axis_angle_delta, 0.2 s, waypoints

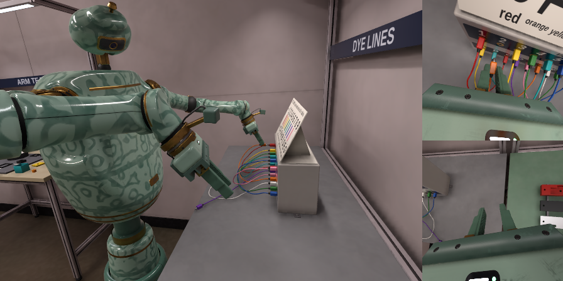R 445 -232 306, 59 17 -79, 26 -97 -1, 30. L 499 497 175, 48 4 -88, 8 -100 0, 13. Base. Camera 531 -637 528, -25 93 -28, 97 23 -8

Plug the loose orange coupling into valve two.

right position: 0.0 0.0 0.0
left position: 2.3 -0.2 -1.4; rotation: 0.08 -0.07 -0.99 4.5; gripper: 0.0
base: 0.0 0.0 0.0
